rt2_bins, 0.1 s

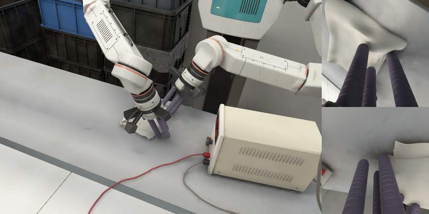R 599 -91 21, -20 36 -91, 45 -79 -41, 20. L 493 -120 25, 28 -42 -87, -55 67 -50, 34. Camera 1152 67 569, -75 -24 -62, -36 93 8

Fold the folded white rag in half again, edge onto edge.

0 130 127 128 128 128 128 210 128 128 128 128 128 128 180
